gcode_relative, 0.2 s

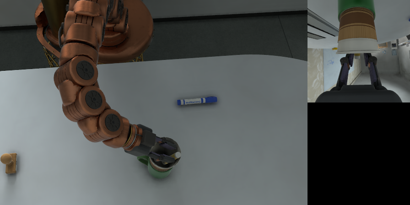R 589 -348 168, 67 41 -62, -50 87 3, 25. Camera 681 -633 1081, -22 38 -90, 79 61 7

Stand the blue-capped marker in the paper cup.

G91 G1 X-4.9 Y-3.3 Z12.7
